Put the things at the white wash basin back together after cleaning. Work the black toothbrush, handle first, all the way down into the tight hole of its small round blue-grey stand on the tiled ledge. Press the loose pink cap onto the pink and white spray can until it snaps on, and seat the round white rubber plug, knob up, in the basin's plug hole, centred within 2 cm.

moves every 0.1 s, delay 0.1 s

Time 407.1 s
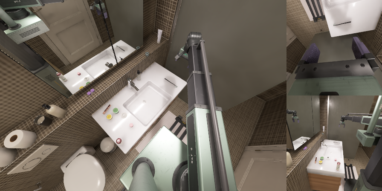C562 R574650399500600500428500569094e570601375

hold
B503500503
B512500511
B525500521
B537500530
B546499538
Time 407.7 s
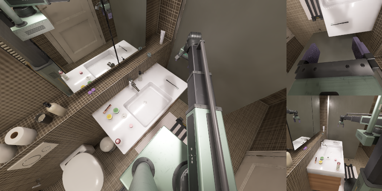C562 R574650400500600500427500569094e570601373

B554498545
B559496550
B562492553
B562490553
B559489551
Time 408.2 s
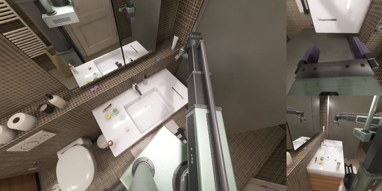C562 R574650400500600500427500569094e570601375

B553487546
B546486541
B537488534
B526491524
B515494514
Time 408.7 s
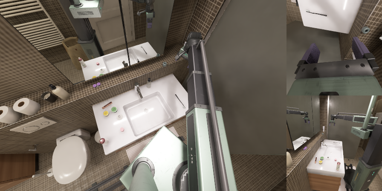C562 R574650399500600500427500569094e569601374

hold
hold
hold
hold
hold
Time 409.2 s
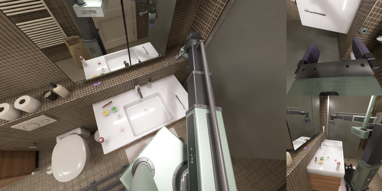C562 R574650399500600500427500569094e570601375

hold
R501500492504491503460
R504499483508482506460
R507497474512475507460
R509496471516470507500
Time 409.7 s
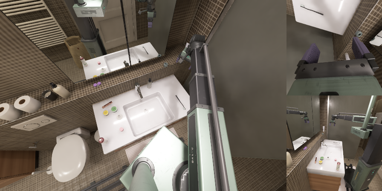C562 R576650393491599510413487548092e575601363

R512493469519469506460
R515491469521470503471
R518489470524471500500
R520486470525473497500
R523485472525478493500
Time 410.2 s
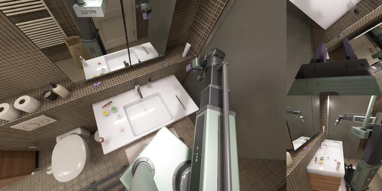C562 R583645377475589537403476491048e585601339

R524485475524482491500
R521488480519487492500
R517491485514491493500
R510495493508496495500
R503498498
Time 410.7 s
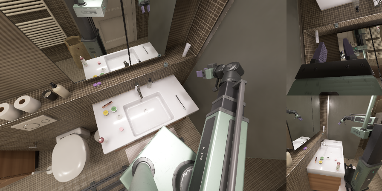C562 R594638366473575560408499460048e595601316

R500500500500500500500
hold
hold
R500502500
R500504500
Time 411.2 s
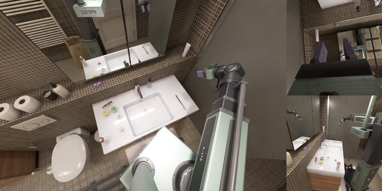C562 R594638366474575561408500460048e595601314

R500508500e500507501
R500511500e500511501
R500515501e500514501
R500518500e500518501
R500521500e500520500
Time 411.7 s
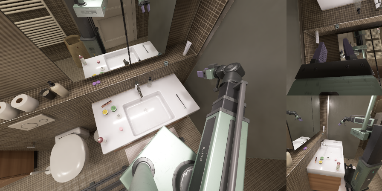C562 R594638366474575561408500460048e595600315

R500523500e500521501
R500525500e499522502
R500528500e499521503
R500527500e499521502
R500526500e500521501
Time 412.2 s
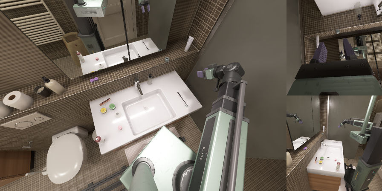C562 R594639366474576559408500460048e595600315

R500526500e500521501
R500526500e500521501
R500525500e500521500
R500525500e500521500
R500527500e500521501
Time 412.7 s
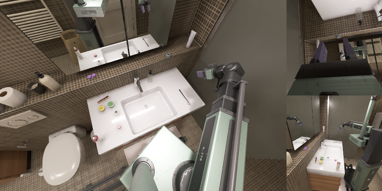C562 R594639366474576559408500460048e595601315

R500525500e500521501
R500525500e500521500
R500526500e500521501
R500526500e500521501
R500526500e500521501
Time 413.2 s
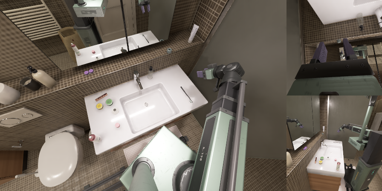C562 R594639366474576559408500460048e595600315

R500527500e500521501
R500525500e500521500
R500525500e500521500
R500526500e500521501
R500526500e500521501
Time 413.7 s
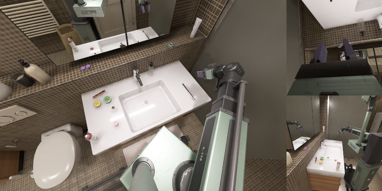C562 R594639366474576559408500460048e595601315

R500526500e500521501
R500526500e500521500
R500526500e500521500
R500525500e500521500
R500526500e500521500
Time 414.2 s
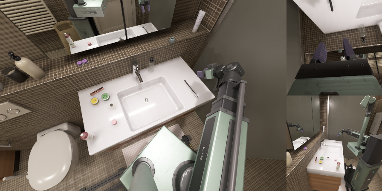C562 R594639366474576559408500460048e595601315

R500526500e500521501
R500526500e500521501
R500526500e500521500
R500526500e500521501
R500526500e500521500
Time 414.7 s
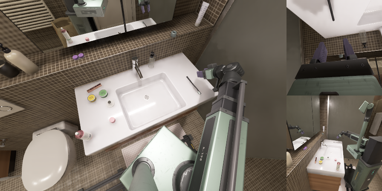C562 R594639366474576559408500460048e595601315

R500526500e500521500
R500525500e500521500
R500524500e501521500
R501522500e501521499
R500519500e501520498
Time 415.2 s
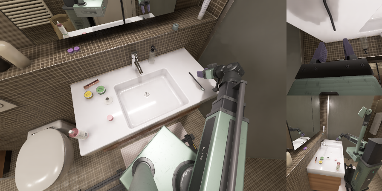C562 R594638366474576560408500460048e595600315

R500514500e500515499
R500510499e500510500
R500506499e500506500
R500503500
hold
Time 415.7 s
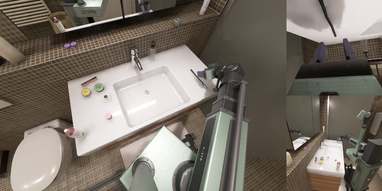C562 R594638366474575561408500460048e595601314

hold
hold
R500504500e500504500
R500510500e500511500
R500516500e500516500
R500517500e500517500
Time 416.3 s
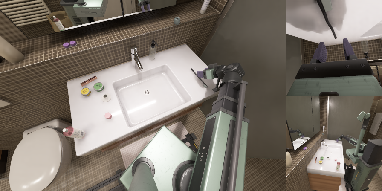C562 R594638366474575561408500460048e595601314

R500513500e500513500
hold
hold
hold
hold
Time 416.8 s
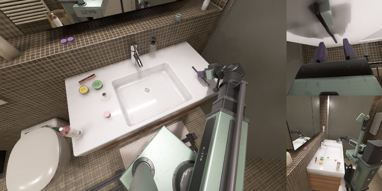C562 R594638366474575561408500460048e595601314

R498503504497500499500
R496506508494500498478
R495509511492500497500
R494509512492500497500
R496508511493500497500
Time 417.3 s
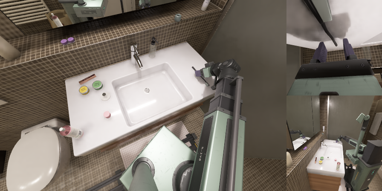C562 R592642370477582552408499460048e593601322

R497506507495500498500
R499503503
hold
R500500500
R500500500500500500474
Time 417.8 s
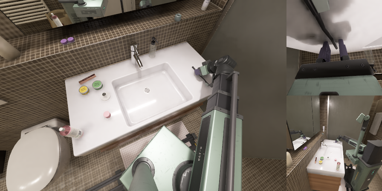C562 R592643372478585548408499460026e592601326

hold
hold
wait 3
R500499500
R500494500e499494501
R500488500e499488501
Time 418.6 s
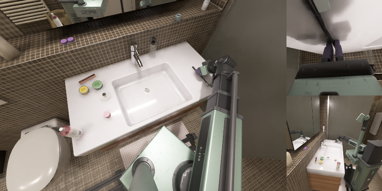C562 R592643372478585548408499460009e592601326

R500482500e500483500
R500477500e500480499
R500473500e500478498
R500472500e500478498
R500474500e500479499
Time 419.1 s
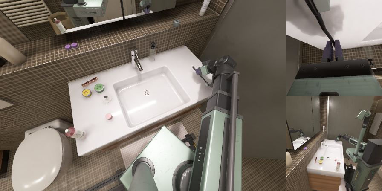C562 R591642372478584549408499460009e592600325

R500474500498500499500e500479500
R500474500e500479500
R500473500e500479499
R500474500e500479500
R500474500e500479500
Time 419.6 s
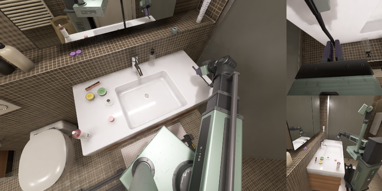C562 R591642372478584550408499460009e592600325

R500474500e500479500
R500474500e500479500
R500474500e500479500
R500475500e500479500
R500478500e499479502
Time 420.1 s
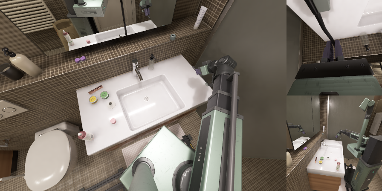C562 R591642372478584549408499460009e592600326

R500484500e499482502
R500492500e499491501
hold
hold
R498501506502494492500
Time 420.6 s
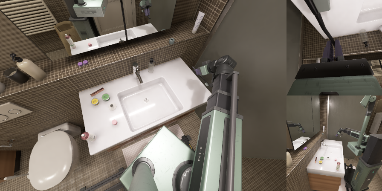C562 R592643372479585548408499460009e592601326

R496501513505487484500
R493500518507482478500
R492498521507478474500
R491497524507477471500
R490495526507477471500
